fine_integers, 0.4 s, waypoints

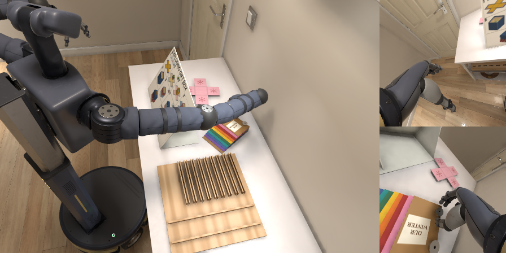R 659 -366 64, -1 0 -100, 30 96 0, 39, tips 14 20 124, 24 74 126, 6 74 125, -10 40 66, -21 40 59. L 317 374 282, 0 0 -100, -100 0 0, 96, tips 15 12 123, 21 -106 124, 4 -106 125, -13 -107 122, -28 -104 102. Base. Camera -168 -729 1002, 50 38 -78, 66 -75 6
65865,-36639,6419,-4680,-31015,23,3940,1442,1957,12410,2351,7392,12562,594,7400,12534,-998,4046,6586,-2136,3950,5921,31720,37405,28230,-22213,22213,5,9600,1502,1198,12309,2112,-10565,12424,399,-10619,12530,-1256,-10690,12154,-2815,-10436,10223,0,0,0

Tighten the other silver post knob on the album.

65908,-36732,5882,-4683,-31024,26,3937,1445,1922,12392,2350,7410,12564,633,7328,12511,-999,4058,6596,-2090,3943,5786,31746,37437,28272,-22207,22215,4,9600,1502,1198,12309,2112,-10565,12424,399,-10619,12530,-1257,-10690,12154,-2815,-10436,10223,0,-30,-5
